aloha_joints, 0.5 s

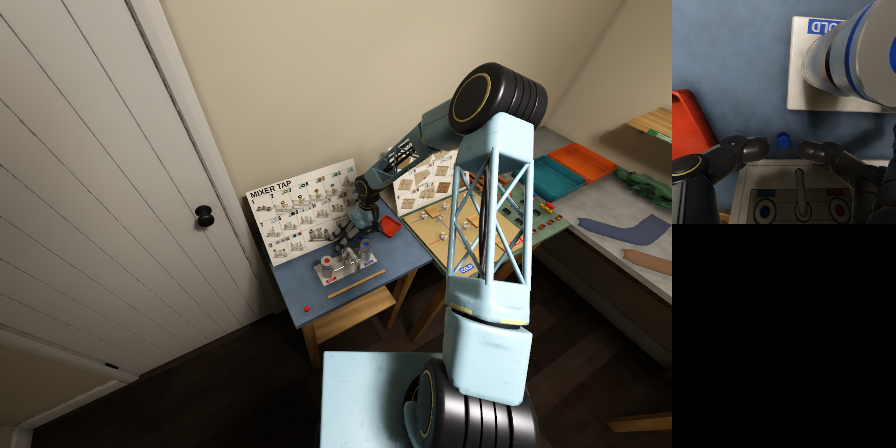R joints 12 53 27 106 -37 31 -80, 688 112 19, -2 5 -100, -47 88 5, 30, tips 0 -28 158, 30 125 157, 0 25 160, -30 122 159. Torso joints 580. Base. Camera 17 204 906, 64 1 -77, 1 -100 0
[0.202, 0.923, 0.464, 1.842, -0.641, 0.543, -1.391, 0.19, 0.000, -0.028, 0.158, 0.030, 0.125, 0.157, 0.000, 0.025, 0.160, -0.030, 0.122, 0.159, 0.580, 0.000, 0.000, 0.000]

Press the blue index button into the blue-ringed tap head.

[0.217, 0.891, 0.488, 1.847, -0.622, 0.575, -1.403, 0.19, 0.000, -0.027, 0.158, 0.030, 0.125, 0.157, 0.000, 0.026, 0.160, -0.030, 0.126, 0.156, 0.580, 0.000, 0.000, 0.000]
